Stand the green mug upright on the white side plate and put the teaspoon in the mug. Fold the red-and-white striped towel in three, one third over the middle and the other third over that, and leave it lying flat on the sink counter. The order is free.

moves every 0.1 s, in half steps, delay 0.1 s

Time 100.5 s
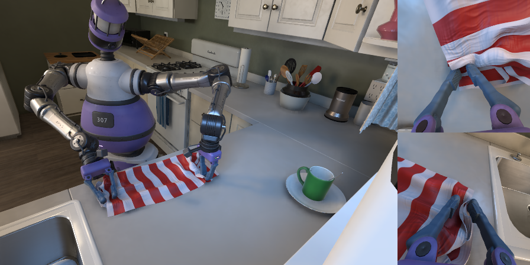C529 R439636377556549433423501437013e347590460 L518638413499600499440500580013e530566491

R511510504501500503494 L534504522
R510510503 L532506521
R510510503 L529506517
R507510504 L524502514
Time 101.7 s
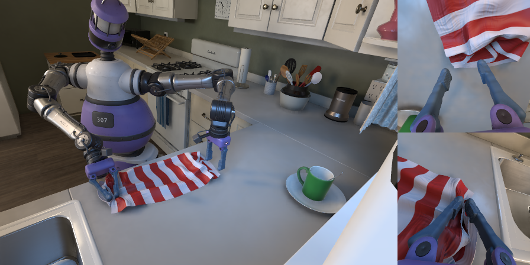C529 R442636378555549432422500437005e349590461 L523626420500600500440500580060e533569499

L497494498
hold
hold
hold
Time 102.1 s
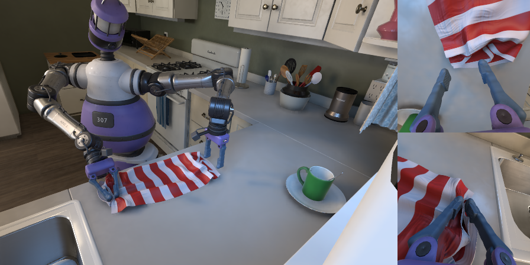C529 R442636378555549432422500437005e349590461 L523625420500600500440500580060e533568499

hold
hold
L501504498
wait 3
L510516490500500500495
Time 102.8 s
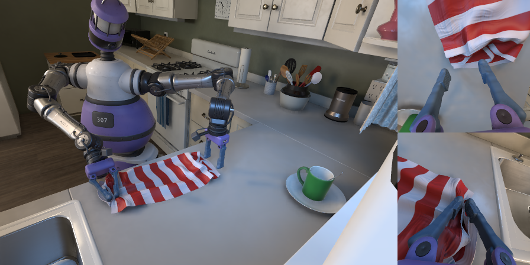C529 R442636378555549432422500437005e349590461 L523625420500600500440500580060e533568499

L520534482500500500494
L517544487
L508544493
L502538497
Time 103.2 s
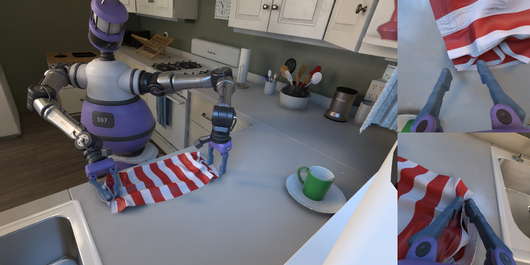C529 R442636378555549432422500437005e349590461 L526634417500600501440500580054e532568496

L501526498
L500514500
L500506500
hold
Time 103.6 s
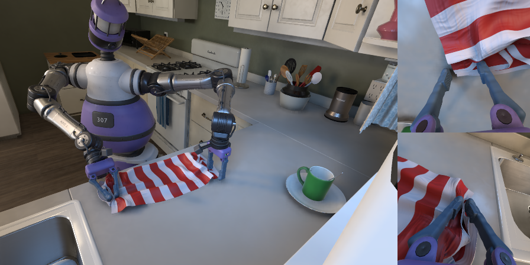C529 R442636378555549432422500437005e349590461 L526637417500600500440500580054e532569495

L501500498500500500486
hold
hold
hold
hold
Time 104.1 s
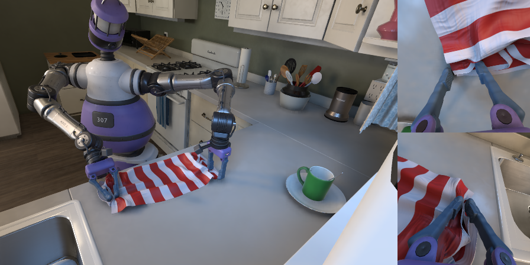C529 R442636378555549432422500437005e349590461 L526637417500600500440500580040e532569495

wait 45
L500502500500500500490
L500502500500500500490
L501502498500500500490
L501502498500500500490
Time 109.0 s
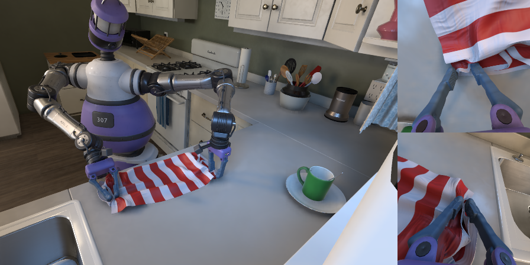C529 R442636378555549432422500437005e349590461 L526637417500600500440500580030e532569496

L501502498500500500490
L501502498500500500490
hold
hold
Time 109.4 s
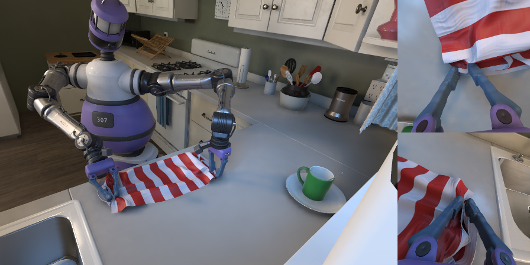C529 R442636378555549432422500437005e349590461 L526637417500600500440500580020e532569496

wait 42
L500502500500500500490
L500504500500500500490
L501504498500500500490
L501504498
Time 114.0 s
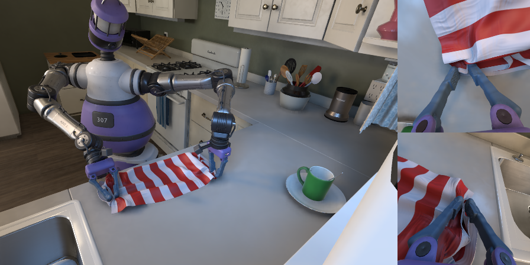C529 R442636378555549432422500437005e349590461 L526637417500600500440500580010e532569496

L501506498500500500495
L500506500500500500495
hold
hold
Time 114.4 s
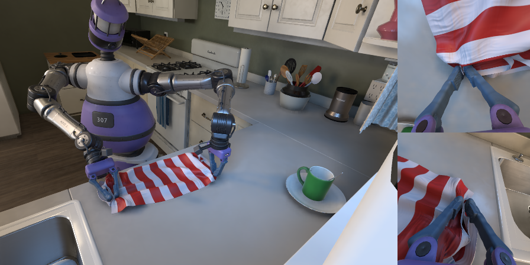C529 R442636378555549432422500437005e349590461 L526638417500600500440500580003e533569496

L501502498
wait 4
L505492499
L509480501502500501513
L509476501
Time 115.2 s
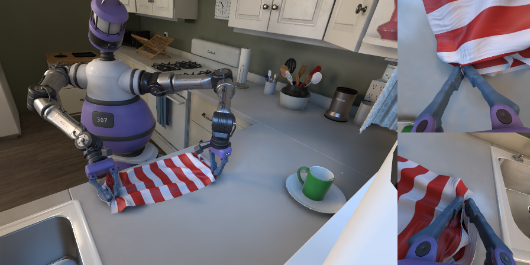C529 R442636378555549432422500437005e349590461 L527636417500600500440500580003e533569496

L509478501500500500535
L504484500
L498488499500500500532
L494490499
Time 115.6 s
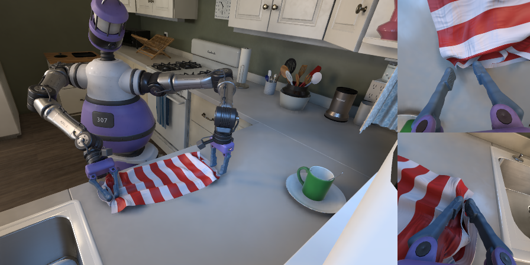C529 R442636378555549432422500437005e349590461 L527631417500600500440500580052e533569497

L492494498
L492502498
L495506497
L497506498
